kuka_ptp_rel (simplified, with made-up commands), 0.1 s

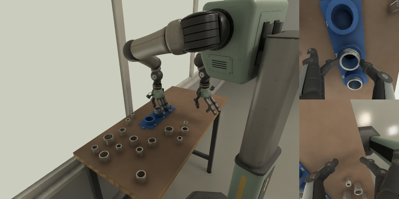R joints 81 31 -126 129 -61 -29 3, 283 -151 86, -2 0 -100, -100 1 2, 54, tips 0 -37 145, 23 103 129, 0 35 147, -23 103 129. L joints 77 9 -110 75 -66 -6 -22, 513 31 66, -2 1 -100, 100 1 -2, 46, tips 0 34 145, 23 -86 142, 0 -30 146, -23 -89 140. Torso joints 932. Base. Camera -272 716 645, 71 -55 -44, -63 -77 -5

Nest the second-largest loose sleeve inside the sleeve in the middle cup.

R: GRIP(53.8)
L: GRIP(31.9)
